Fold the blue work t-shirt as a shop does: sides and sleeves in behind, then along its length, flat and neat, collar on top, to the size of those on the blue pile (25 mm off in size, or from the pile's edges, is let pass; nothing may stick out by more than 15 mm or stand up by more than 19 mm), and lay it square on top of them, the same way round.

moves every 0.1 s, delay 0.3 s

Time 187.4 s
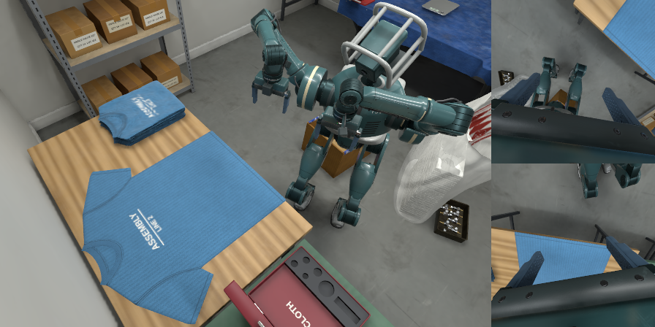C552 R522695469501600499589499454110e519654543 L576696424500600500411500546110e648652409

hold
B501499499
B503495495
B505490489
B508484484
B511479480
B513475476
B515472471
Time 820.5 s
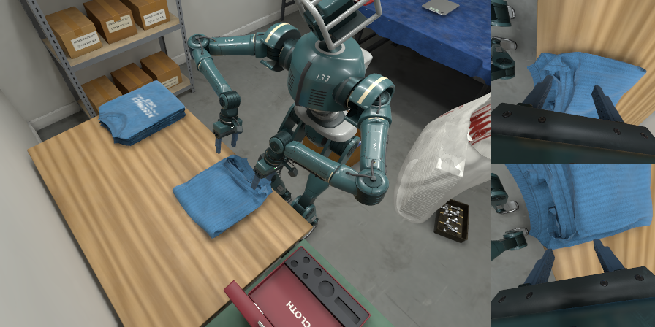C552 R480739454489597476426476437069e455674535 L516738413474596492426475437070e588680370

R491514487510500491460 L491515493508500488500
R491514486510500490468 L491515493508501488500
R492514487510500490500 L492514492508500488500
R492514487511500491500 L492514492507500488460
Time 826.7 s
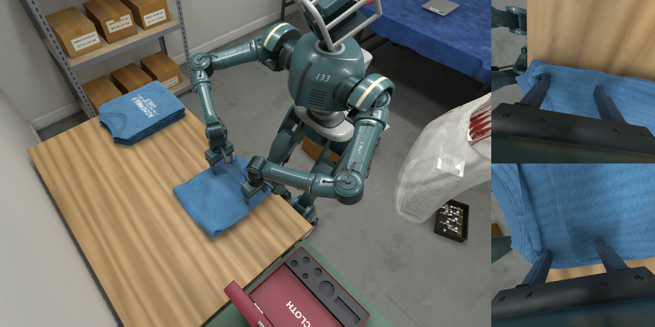C552 R477762448507600499424505435075e457685519 L511761412501600507424505436075e576690376

R502502502 L503502502
R502502502500500500505 L503502502500500500520
R502502503 L503502502
R501502503500500500505 L502502501500500500510
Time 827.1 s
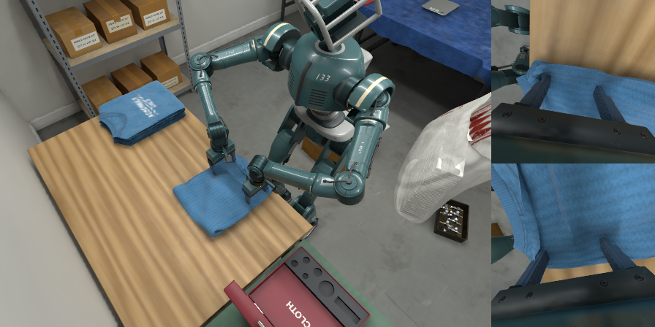C552 R478762448507600499423505436090e457685519 L512761413500600507424504435077e577690376

R502502503 L502501501
R502502502501500500506 L502501501500500499505
R502502502 L502502501
R502502502500500500505 L501502501500499500505
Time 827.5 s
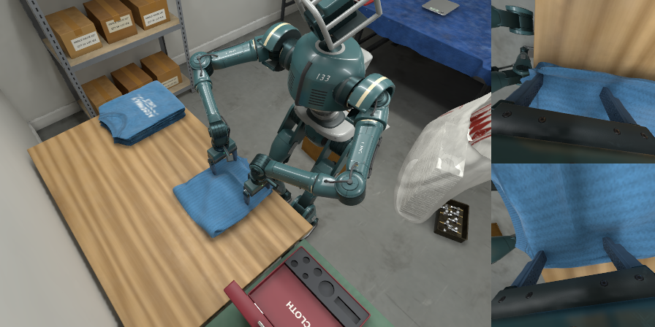C552 R479762449506600499424504435099e457685520 L513762414499600506424503435100e577690375

R502502503 L502502501
R501502502 L502501501
R501502502
hold
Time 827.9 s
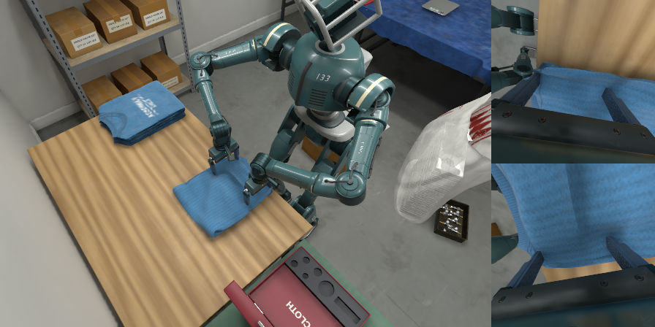C552 R480762450506600498424503435110e457685520 L514762414499600506424503435109e578690375

hold
hold
R501488501 L501488500
R501475501 L501474500501501500500
R502468501500501500500 L500468500
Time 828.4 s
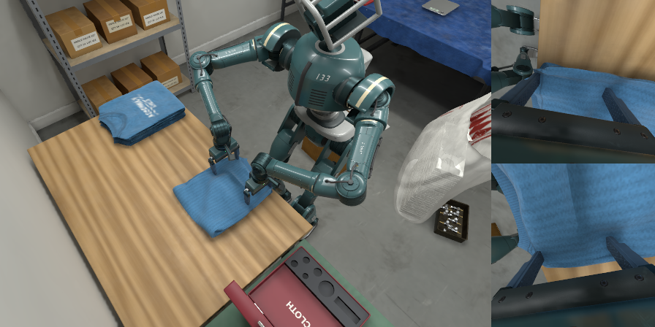C552 R480762451505600498424503435110e457685521 L514761415499600506424503435110e578690375

R503468503 L501469500499500501500
R503469504499500501500 L501469500
R503472503 L501471500499500501500
R502483502500500501500 L500482500
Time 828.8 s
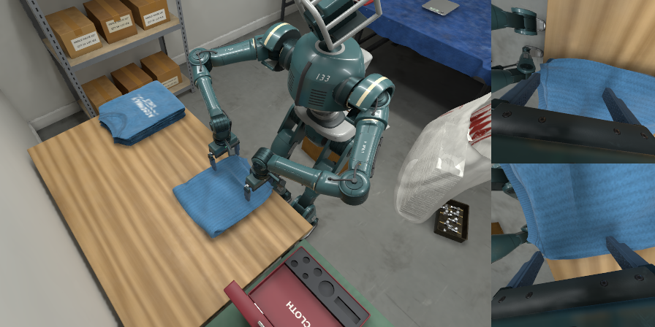C552 R480754451506600498423503436110e456681522 L515753415499600507423503436109e579686374

R501494501 L500494500
hold
hold
B499500500
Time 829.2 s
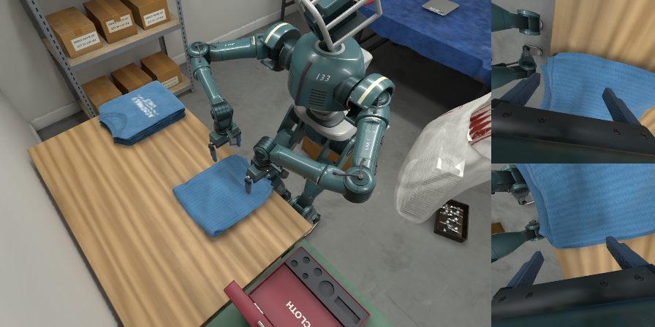C552 R482742452504600497423502436110e456676524 L515742415497600505424501435109e580681372

B490499500
B476498501
B462497501
B458497501
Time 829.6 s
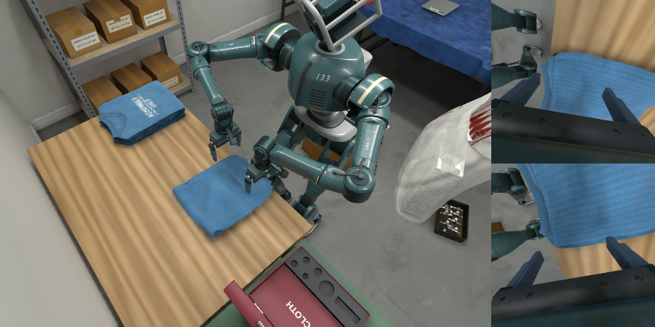C552 R482742452504600498423502436110e456675524 L515742415497600505424501436109e580681373

B464497501
R499501499 B480498501
hold
hold
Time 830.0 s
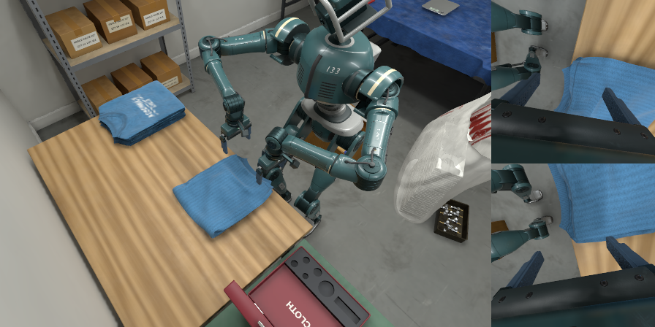C552 R493742463504600497424502436110e465676534 L527741426497600505424501435109e590681382

hold
hold
hold
hold
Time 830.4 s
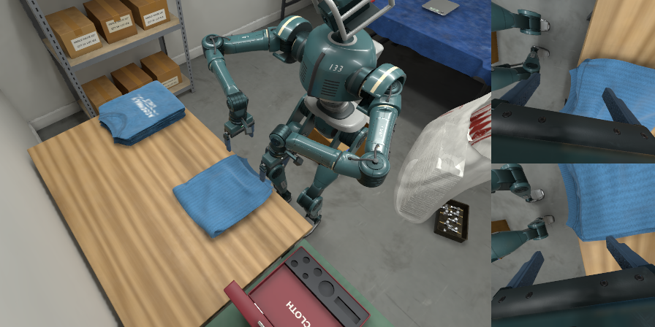C552 R495742465504600498424502436110e469676537 L529742428497600505424501435109e594681386

hold
R500499500 L500499500
Re500502500 Le500502500
Re500505501 Le500505499
Re499507501 Le500507499
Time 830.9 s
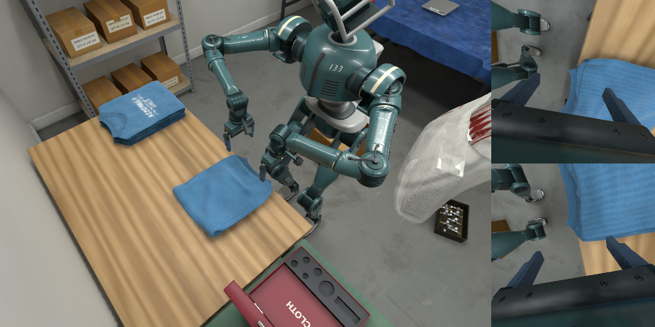C552 R495742465504600498424502436110e469676537 L529741428497600505424501435109e593681386

Re500508501 Le500507499
Re500508501 L500498500e500508499
Re500509501 Le500509499
R500500501e500511501 Le500510499
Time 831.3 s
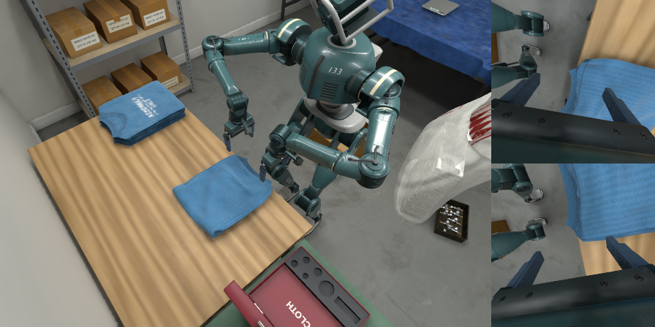C552 R495742465504600498424502436110e469677537 L529742428497600505424501435109e593683386

Re500511501 Le499510499
Re500511500 Le500512499
Re500511500 Le499511499
R500500500e501510499 L500500500e499510500
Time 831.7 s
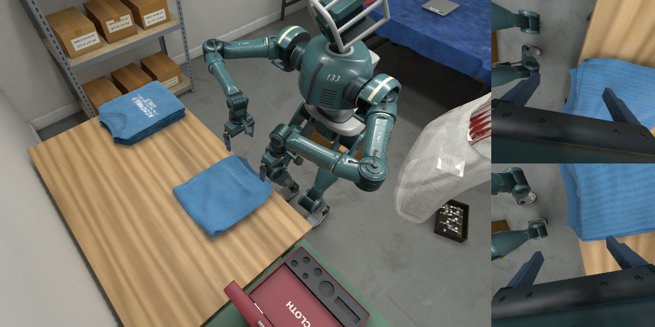C552 R495742465504600497424502436110e469681538 L529741428497600505424501435109e593687385

Re501510499 Le499510500
Re500510500 L500500500e500508501
R500500500e500508500 Le500507501
R500502501e501507500 L500501500e499507500
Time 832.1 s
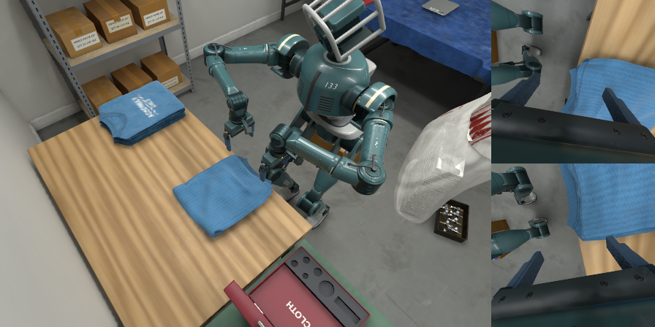C552 R495742465504600497423502436110e469686538 L529741428497600505424501435109e593691385

Re501506500 Le499506499
L500500500
hold
hold
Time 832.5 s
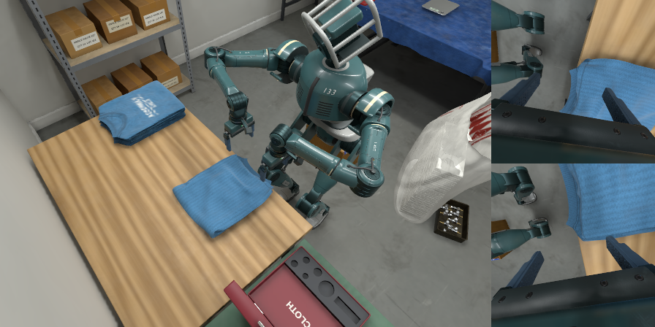C552 R495742465505600497423502436110e469690538 L529741428497600505424501435109e593695385

hold
hold
R500504498496500504500 L499504498497500504500
R499508497493500509500 L498508495493500508500
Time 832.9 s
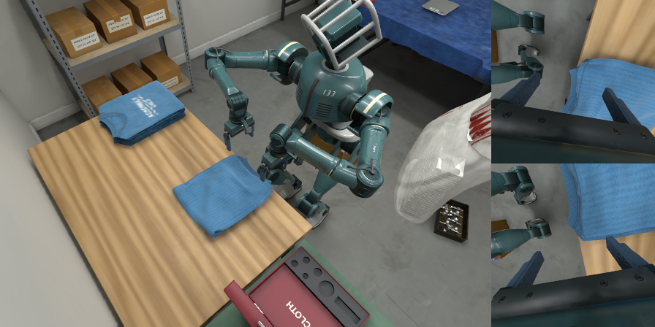C552 R495742465505600498423502436110e469691538 L529741428497600505424501435109e593695385

R498509497491500510500 L498509494491500510500
R498509497491500510500 L498508494491500510500
R497509497491500510500 L497509495491500510500
R497509497491500510500 L498509494491500510500
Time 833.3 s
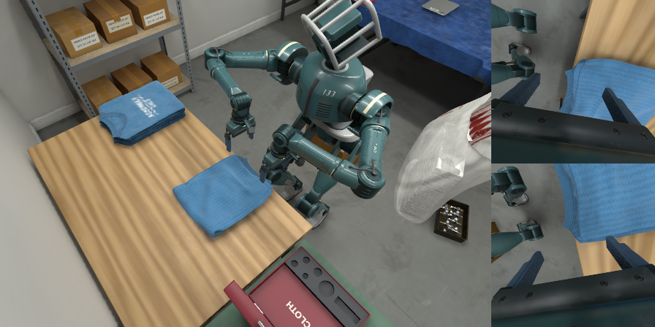C552 R495744464496600491424491436110e469691539 L528744426489599498424491436109e594696385

R498508497491500510500 L498508494492500510500
R498509497491500510500 L498509495492500509500
R497511496491500510500 L497511495491500510500
R496513496492500510500 L496513496491500510500
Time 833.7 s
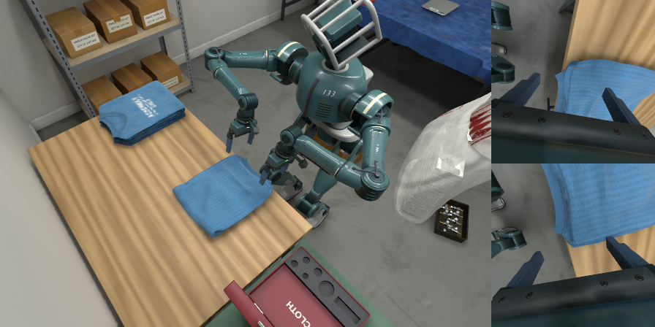C552 R494748463481596478427471438110e469692542 L527747424474596485427471438109e598697384

R496513496492500510500 L496513496491500510500
R496513496491500510500 L496513497491500510500
R496513497491500510500 L496513497491500510500
R496513497491500510500 L496514497492500510500
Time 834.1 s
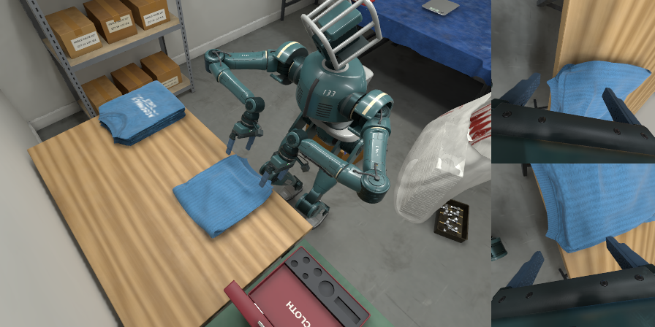C552 R492753461467588466433453443110e468696542 L526752422461588474433453443109e600700383

R496513496491500510500 L496513496492500510500
R497511496492500509500 L496512497492499509500
R498507498495500506500 L498507499495500506500
R499503500498500502500
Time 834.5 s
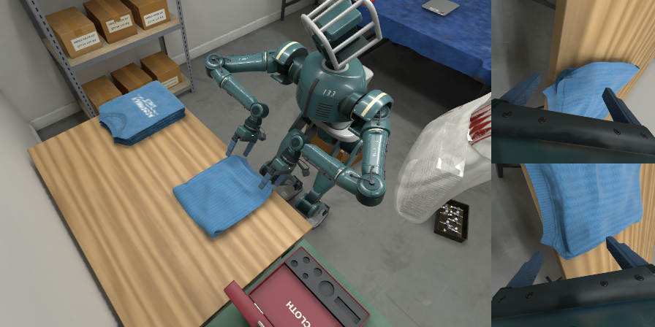C552 R491759460454577455441436450110e468701542 L524758421448577463441436450109e600706384

R500500500 L500500499
hold
hold
hold
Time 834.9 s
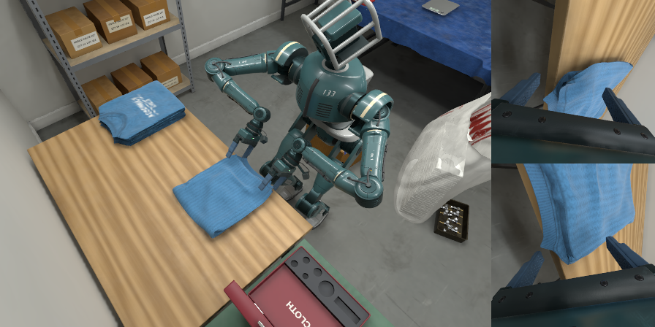C552 R490761459449570450446429454110e469706541 L523760420443571459446429454109e599709384

R500510500e500502498 L501510500
R500520501 L501520500499499500500e497510502
R501524501 L500524500e495510503
R501522501500500499500 L500521501
R501514500 L501514501
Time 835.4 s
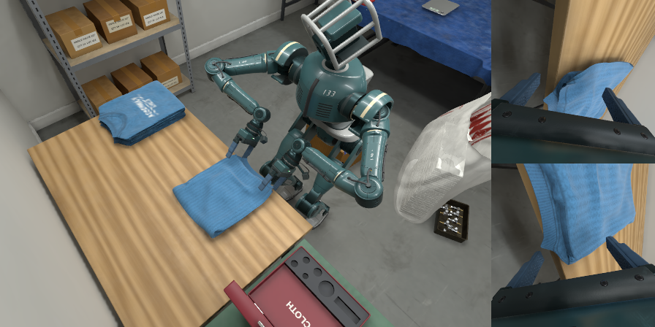C552 R490763459449570451446429454110e469706541 L523762420443571459446430454109e600710384

hold
hold
hold
hold
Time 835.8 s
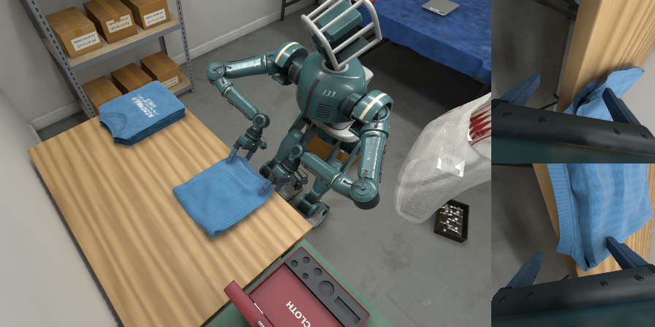C552 R490771460450571451446430454110e469710540 L524771420443570458446429454109e598714385

R499501500 L500501500
R499502500 L500503500
R500503500 L500504500
R500503500 L500504500
R500504500 L500505500
R500504500 L500505500
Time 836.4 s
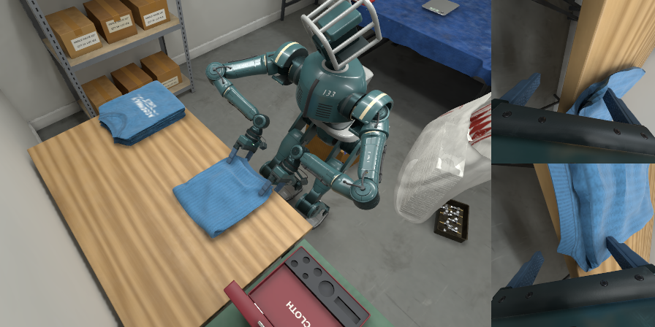C552 R490772460450571451446430454110e469711540 L524771420443570458446429454109e598715385

R500504500 L500505500
hold
R500504501 L501505500
hold
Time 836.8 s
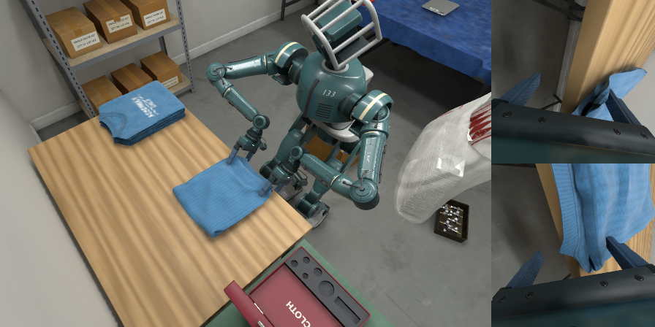C552 R490773460449570450446429454110e469711540 L524772420443570457447429455110e598716385

hold
R500504500
hold
hold
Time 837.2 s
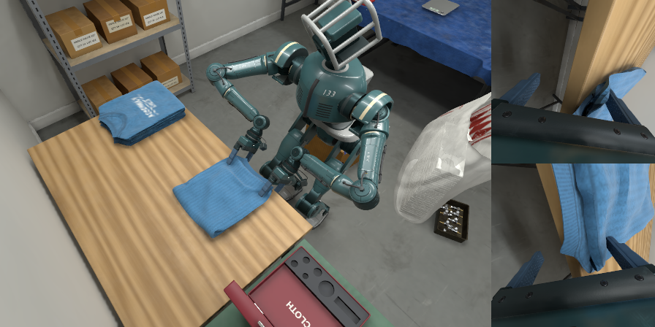C552 R490773460449570450447428455110e469712540 L523773420442569457448428455110e598716386

R501504501
hold
R500505501 L501505500
hold
L501506500
hold
R501506501
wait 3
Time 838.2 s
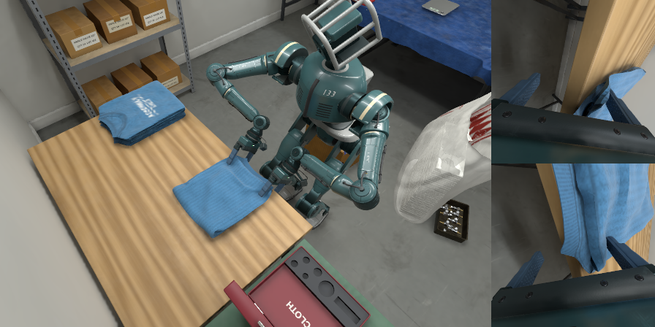C552 R490773460449569449447428455110e470712540 L523773420442569457448427455110e598716386

R501505502 L502506501
R503505503 L504506503
R505506505 L506506505
R507506506 L507506506
R507505507 L507506506
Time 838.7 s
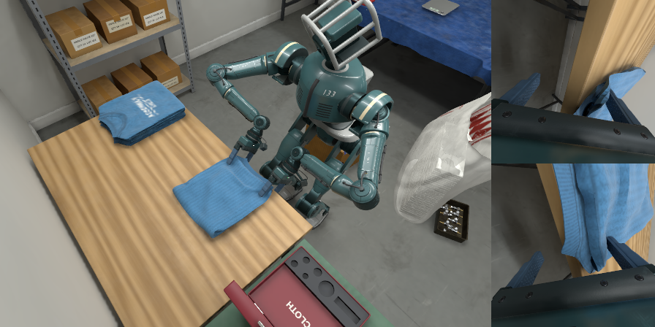C552 R490773460448569449447428456110e470712540 L524773420441569457448427455110e598716386

R507505506 L507506506
R507506506 L508506506
R507506507 L508506506
R507506507 L508506505
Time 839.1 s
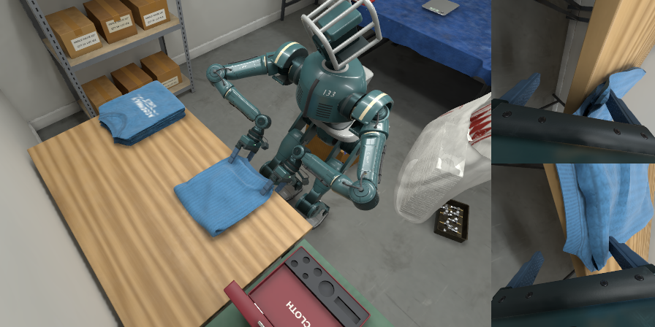C552 R492773461448569449447428455110e470713540 L525773422441569457448427455110e598717386

R507506507 L508506505
R507506507 L508506506
R507506507 L507506506
R507506507 L507506506
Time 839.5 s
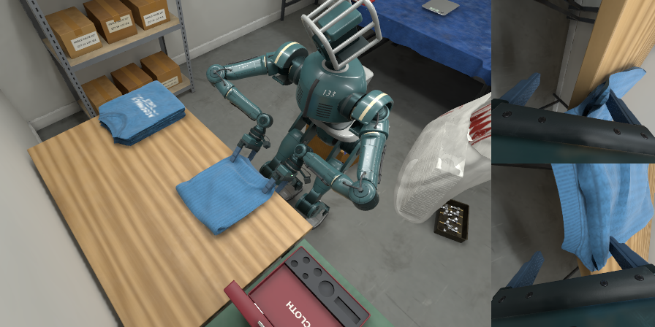C552 R494773463448569449447428456110e470714541 L527773423441569457448427455110e598718386

R508506507 L508506506
R508505507 L508506506
R507505506 L507506506
R506506506 L507506506
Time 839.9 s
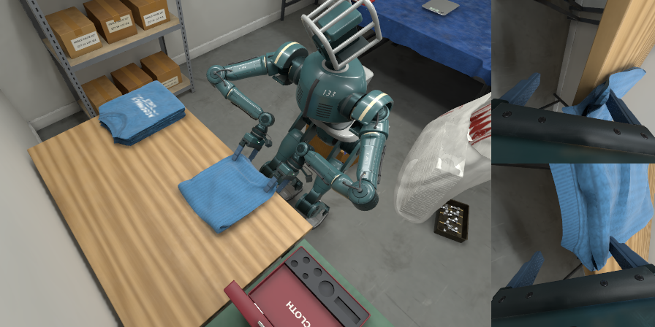C552 R496773465448569449447428456110e470714541 L529773425441569457448427455110e598719386

R507505506 L508505506
R507505506 L507505506
R507505506 L507505506
R506505506 L506505505
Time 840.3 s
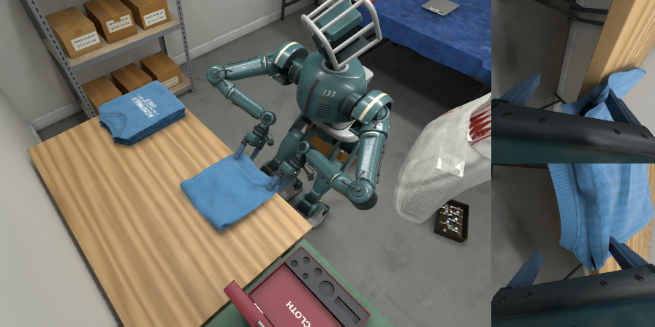C552 R498773466448569449447428456110e470713539 L531773427442569457448427455110e597718386

R504505504
hold
hold
Re499482488 Le492487500
